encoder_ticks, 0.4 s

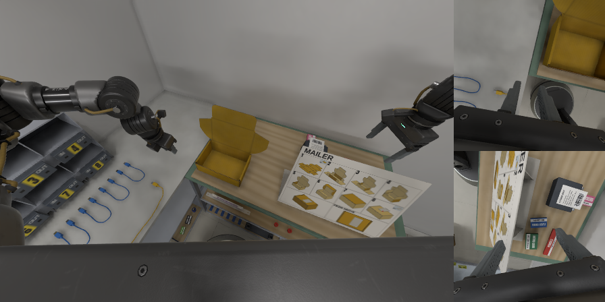R joints 132 71 -132 106 -84 11 29, 425 -534 340, 3 0 -100, 100 3 3, 93. L joints 93 39 -102 118 -72 -13 -38, 501 227 244, 21 -9 -97, -42 -91 -1, 32. Torso joints 869. Base. Head -1 54. Camera 123 -2 754, 58 -1 -81, -2 -100 0
3549,2851,550,3253,1094,2173,2382,93,3108,2494,888,3389,1226,1898,1615,32,869,0,0,2048,2035,2668

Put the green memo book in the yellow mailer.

3591,2878,462,3030,1083,2185,2222,96,3107,2494,888,3388,1227,1897,1615,32,869,0,0,2048,2035,2668
